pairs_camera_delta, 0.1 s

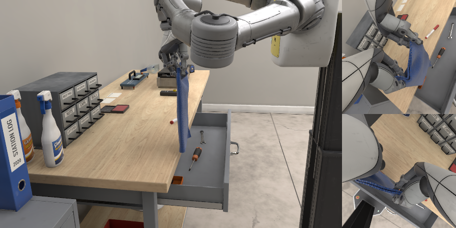R 43 -179 1233, 68 71 15, -72 63 30, 4, tips 16 38 135, 26 57 135, 7 59 135, -11 43 70. L 32 -143 1124, 22 97 14, 70 -6 -71, 4, tips 17 -40 135, 26 -60 135, 7 -60 135, -11 -44 71. Camera 688, -3 -95 -32

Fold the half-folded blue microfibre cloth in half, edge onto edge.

R: position x=+0 y=+0 z=+0 grip=-4 thumb thumb_x=+0 thumb_y=+3 thumb_z=-1 index index_x=-1 index_y=-1 index_z=+0 middle middle_x=+0 middle_y=-1 middle_z=+0 ring ring_x=+0 ring_y=+0 ring_z=+0 | L: position x=+0 y=+0 z=+0 rotation rx=-0.1 ry=+0.0 rz=+0.0 grip=-2 thumb thumb_x=+0 thumb_y=-2 thumb_z=-1 index index_x=-1 index_y=+2 index_z=-1 middle middle_x=+0 middle_y=+1 middle_z=+0 ring ring_x=+0 ring_y=+0 ring_z=+0
